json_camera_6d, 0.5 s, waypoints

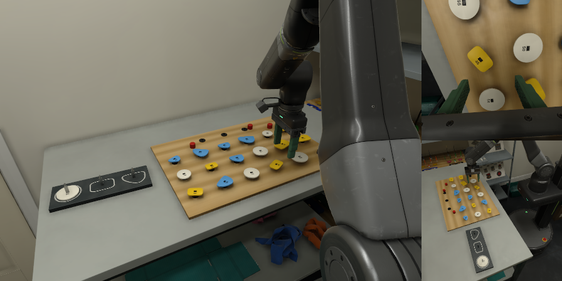R 224 20 821, 1 85 52, -30 -49 82, 71. Base. Camera 519, -2 -85 -52
{"arm": {"position": [0.224, 0.020, 0.821], "rotation": [-0.954, 0.163, -0.250, -0.299, -0.495, 0.816], "gripper": 0.071}, "base": [0.000, 0.000, 0.000]}

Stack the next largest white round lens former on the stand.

{"arm": {"position": [0.286, 0.020, 0.838], "rotation": [-0.955, 0.166, -0.246, -0.296, -0.497, 0.815], "gripper": 0.071}, "base": [0.000, 0.000, 0.000]}
